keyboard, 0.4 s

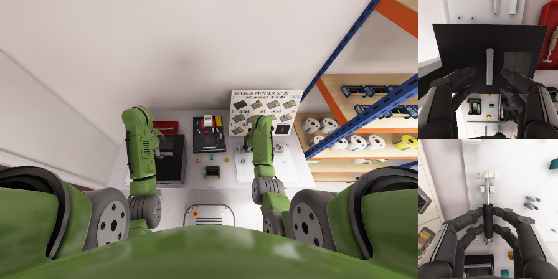R 248 785 393, 0 100 0, 1 0 -100, 12, tips 18 -14 147, 18 14 146, -18 14 146, -18 -14 146. L -252 639 308, 0 100 0, 0 0 100, 46, tips 18 31 147, 18 -31 147, -18 -31 146, -18 31 147. Base. Head 0 60. Camera 827, 0 87 50, 100 0 0

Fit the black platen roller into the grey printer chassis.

R> r4 x12
